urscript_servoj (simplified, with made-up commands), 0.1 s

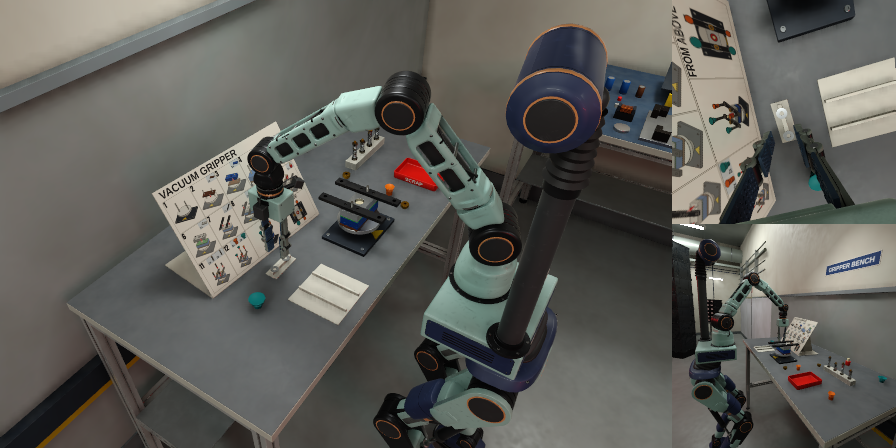R joints -24 32 -10 96 6 53 -78, 523 147 927, 0 -1 -100, -100 1 0, 36. Torso joints 330. Base. Camera -143 887 1857, 41 -63 -65, -84 -55 0
servoj([-0.4248, 0.5556, -0.1765, 1.6765, 0.1103, 0.9236, -1.3581])
rq_move(188)
set_torso([0.330])
set_base([0.000, 0.000, 0.0000])

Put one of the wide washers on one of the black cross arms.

servoj([-0.4173, 0.5745, -0.1679, 1.6931, 0.1140, 0.8802, -1.3682])
set_base([0.000, 0.000, -0.0001])
